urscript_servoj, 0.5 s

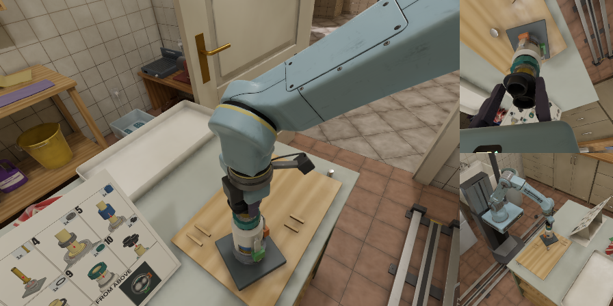R joints 0 29 17 98 -27 64 -62, 558 105 234, 0 1 -100, -90 43 0, 53. Torso joints 555. Camera 411 306 603, 50 -54 -68, -79 -61 -9
servoj([0.0010, 0.5054, 0.2907, 1.7138, -0.4636, 1.1087, -1.0787])
rq_move(66)
set_torso([0.555])

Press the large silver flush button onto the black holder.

servoj([0.0002, 0.4802, 0.2956, 1.7016, -0.4684, 1.1528, -1.0944])
